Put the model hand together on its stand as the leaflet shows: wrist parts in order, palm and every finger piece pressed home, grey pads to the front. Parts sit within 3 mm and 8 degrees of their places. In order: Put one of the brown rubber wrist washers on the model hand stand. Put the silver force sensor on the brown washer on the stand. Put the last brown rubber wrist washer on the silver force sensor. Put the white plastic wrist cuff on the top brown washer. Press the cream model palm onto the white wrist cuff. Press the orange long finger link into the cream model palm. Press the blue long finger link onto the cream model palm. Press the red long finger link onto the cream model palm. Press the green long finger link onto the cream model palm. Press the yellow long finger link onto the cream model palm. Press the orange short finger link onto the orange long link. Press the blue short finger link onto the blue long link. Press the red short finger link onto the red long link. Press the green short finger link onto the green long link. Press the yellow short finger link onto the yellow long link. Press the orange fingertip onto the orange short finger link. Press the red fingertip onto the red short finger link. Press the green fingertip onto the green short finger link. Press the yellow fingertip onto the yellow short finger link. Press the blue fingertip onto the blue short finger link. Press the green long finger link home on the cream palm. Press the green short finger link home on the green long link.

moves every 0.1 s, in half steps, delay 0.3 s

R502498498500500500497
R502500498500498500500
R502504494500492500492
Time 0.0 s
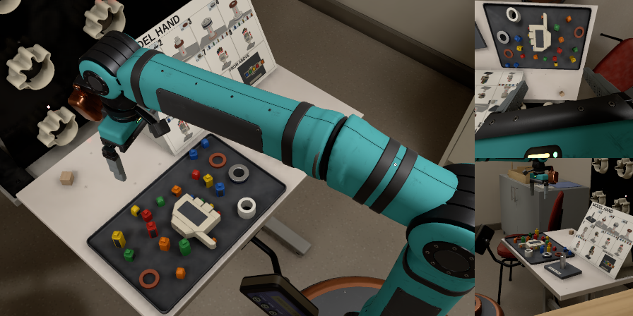C554 R453697401500600500455500411110

R499524480500484500500
R498552460500478500492
R497578440500472500500
R497590432500468500492
R497596428500464502500
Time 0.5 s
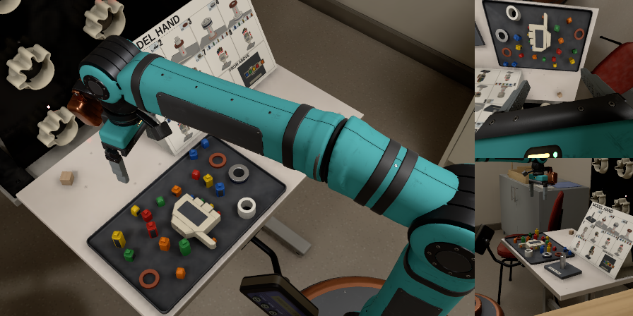C554 R453700400500600500460500408093

R497598426500462502491
R499598424500460500500
R501598424498460500492
R501600426498460500500
R501602432498460502491
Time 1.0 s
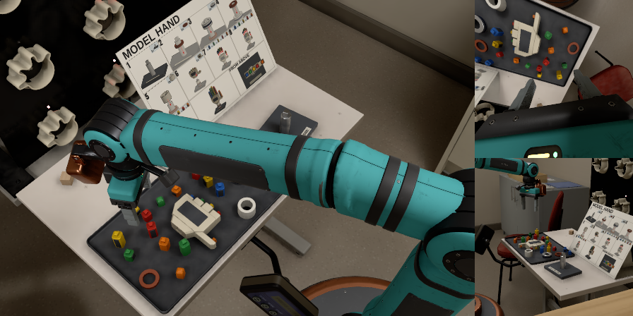C554 R452721385500600501485501401076

R499604442500460502500
R500608454500460502497
R501596470500466500500
R501576484498474500500
R502548494498484500500
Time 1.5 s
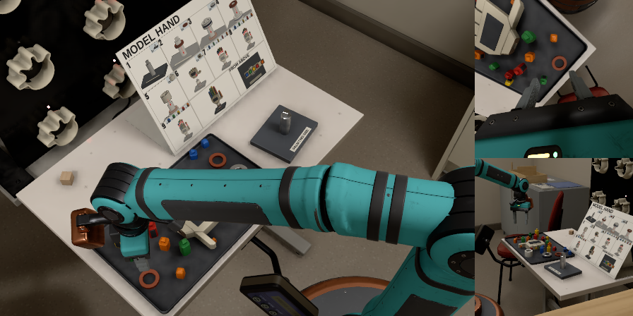C554 R451744370500600501516501401056

R502526498
R502510500
R502502500
hold
hold
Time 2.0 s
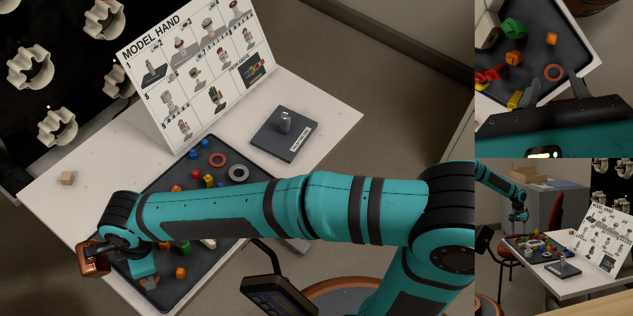C554 R451758367500600500532500405056

hold
hold
R502496498
hold
hold
R502496500
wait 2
R502500500
R502512500
R502526500
R502536500
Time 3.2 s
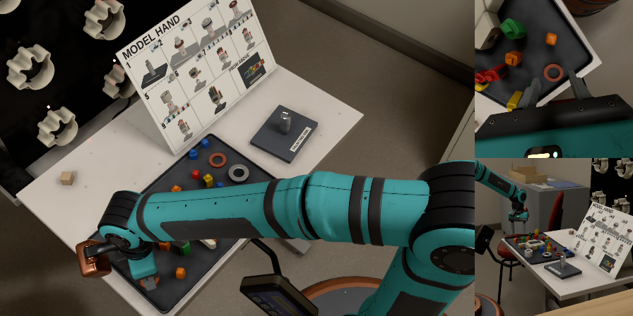C554 R451757367500600500531500405056

R500536500
R500528502
R500518502
R502508500
hold
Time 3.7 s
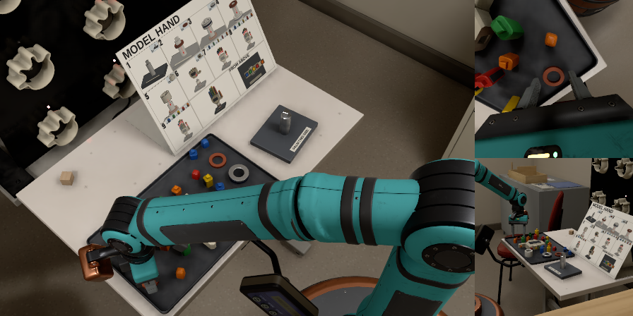C554 R451763367500600500531500405056

hold
R502498500500500500479
hold
hold
hold
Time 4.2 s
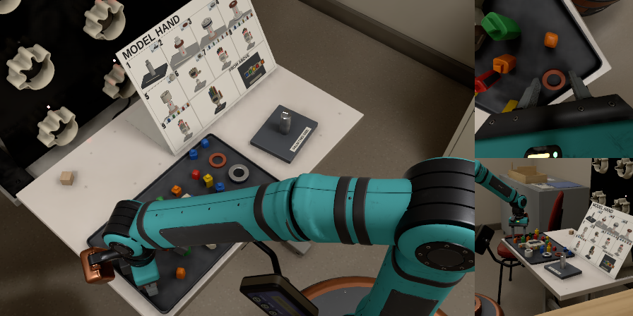C554 R451766367500600500531500405056

R500494500
R500482500
R502464502
R515436513
R527416531
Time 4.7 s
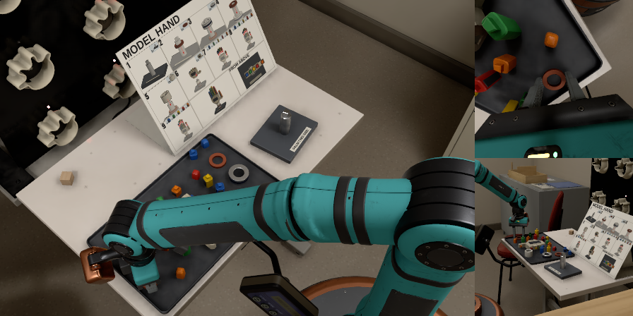C554 R451765367500600500531500405043

R549420558
R565440579
R578462595
R580474601
R583478603
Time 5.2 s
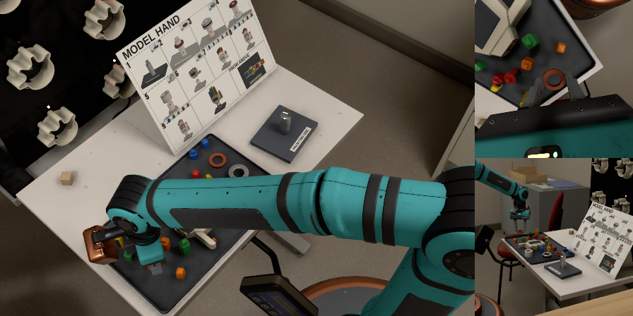C554 R457752374500600499531499405043

R585480602
R587482602
R589482602
R587482602
R586480600
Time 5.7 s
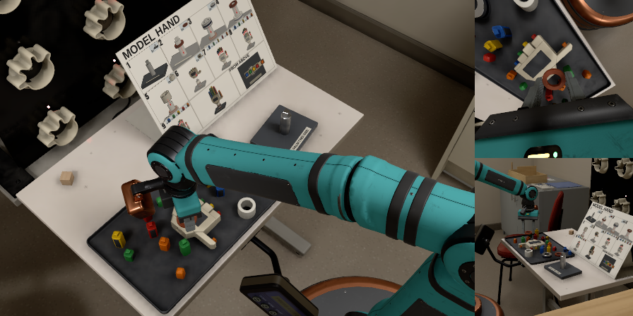C554 R474746396500600499531499405043

R584480600
R582480601
R582480601
R585480602
R587478602
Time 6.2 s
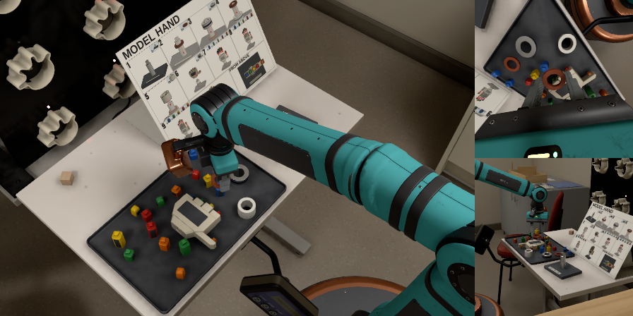C554 R493742418499600499531499405043

R586480600
R584480600
R583480603
R583480603
R582484601
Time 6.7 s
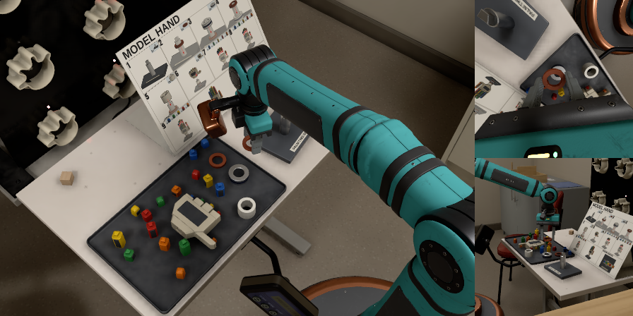C554 R511738440499600499531499405043

R576500591
R563514577
R540526550
R521526523
R506520506
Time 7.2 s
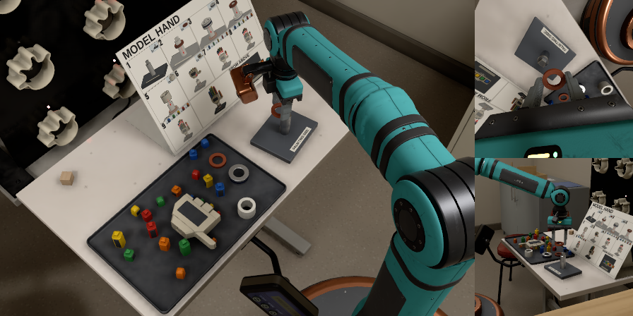C554 R528735462499600499531499405043

R502514500
R500510498
R500506498
R500502498
hold
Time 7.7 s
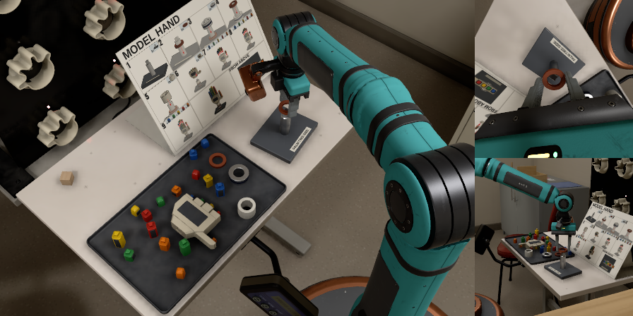C554 R532740467500600500531500405043

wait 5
R500498496
hold
hold
R500496498
hold
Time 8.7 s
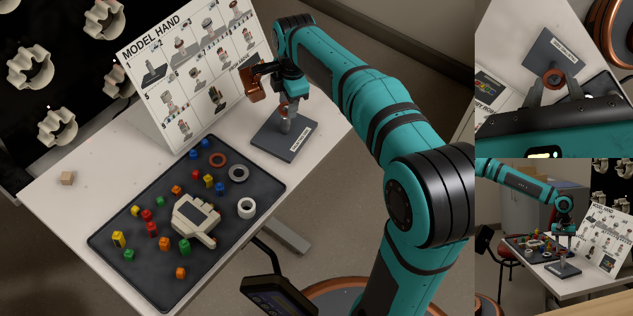C554 R532741466500600500531500405043

R500498498
R500504498
R500510500
R500516500
R500516500500502500500
R500516498500508500500
R500514496500514500500
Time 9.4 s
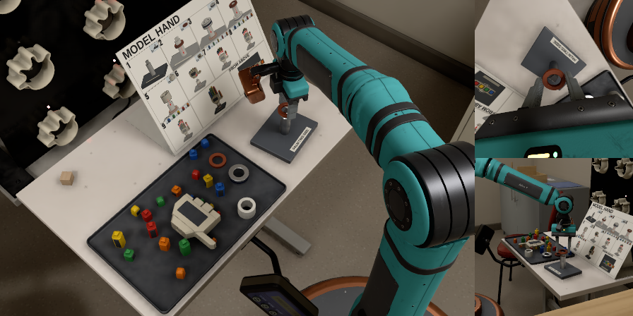C554 R531742467500600500531500405043

R502512496502524502500
R502508498502534502500
R502504498500540500500
R500504498500542500500
R500504498500536500500
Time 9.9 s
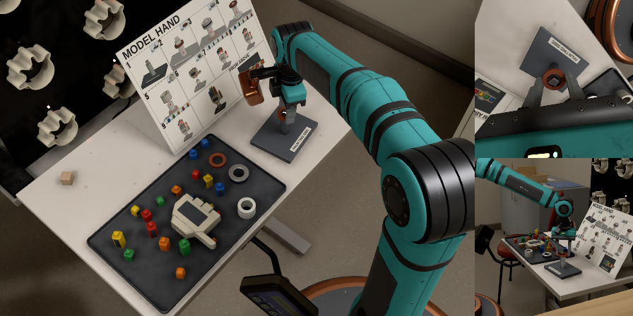C554 R531746467500600500521500402043

R500504496502530500500
R500502498500518500500
hold
hold
hold
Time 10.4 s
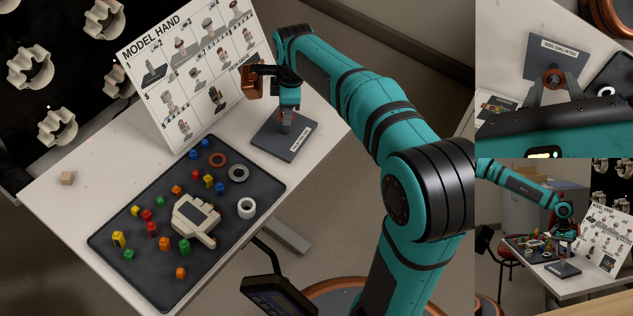C554 R531748466500600500494500400043

R500512498
R500528498
R500548498
R500558498
R500558498
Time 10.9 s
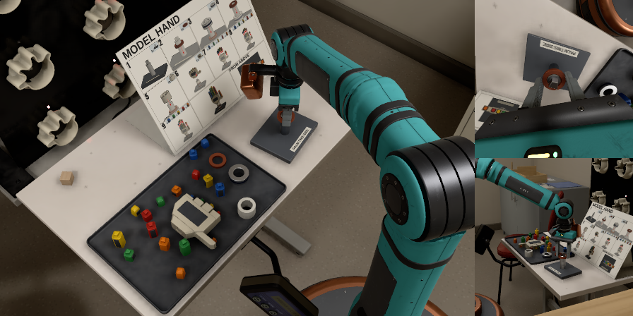C554 R531749466500600500492500400043

R500548498
R500534498
R502522498
hold
R500502498
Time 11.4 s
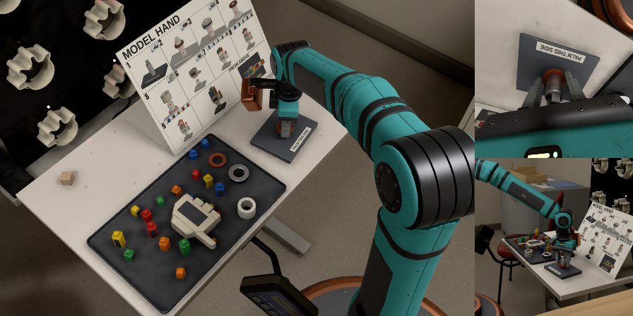C554 R531760466499600500492500400043

hold
hold
R500500498500500500514
R500500498500500500513
hold
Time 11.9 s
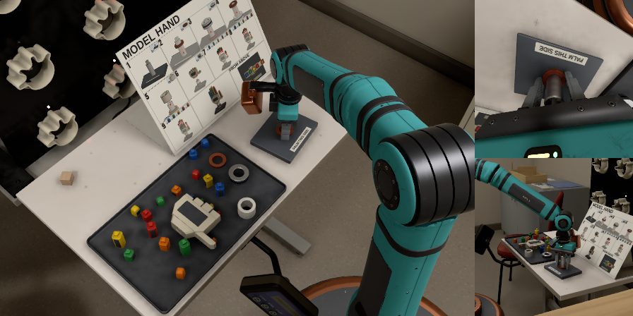C554 R531762466500600500492500400043

hold
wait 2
R502480498
R502458498
R502420498
R500392496502502500505
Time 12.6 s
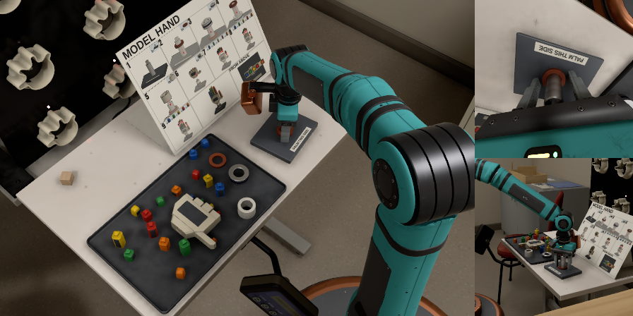C554 R531762466500600500492500400056

R491376486502510500500
R479382473500518500500
R456432446500524500500
R433488423500526500500
R416532408500526500500
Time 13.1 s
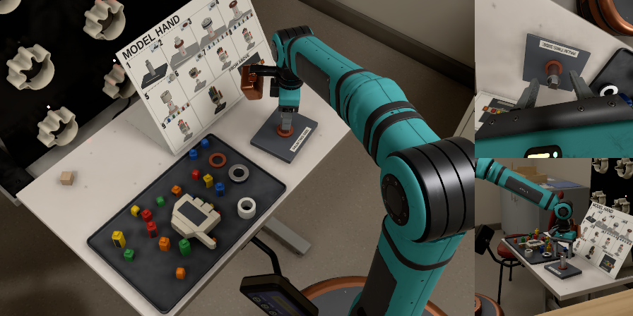C554 R531746466500600500490500400061

R412548404498524500500
R412556406498524500500
R416558408500522502504
R424564417500522502500
R439568431500520502500
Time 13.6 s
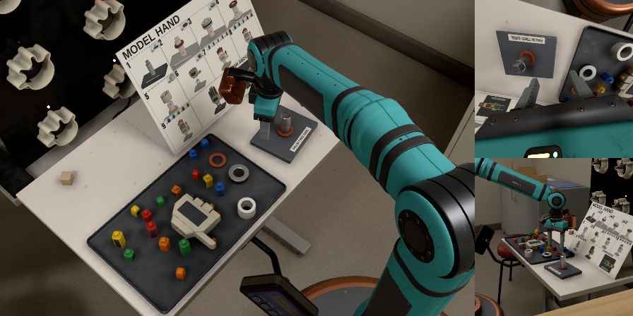C554 R517742451500600500472501404061

R462560456500516502497
R483546477500510502500
R496524492
hold
hold
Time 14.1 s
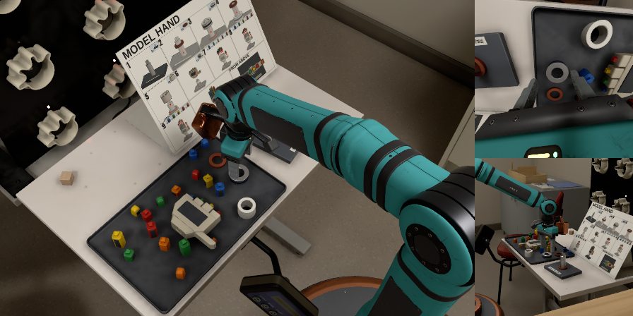C554 R502756434501600500457501410062

hold
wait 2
R500508498
R500518500
R500524500
R502520500
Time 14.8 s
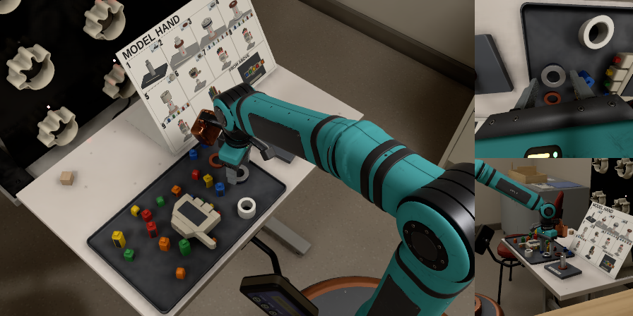C554 R501759433500600500455500411062

R502514498
R502510498
hold
hold
hold
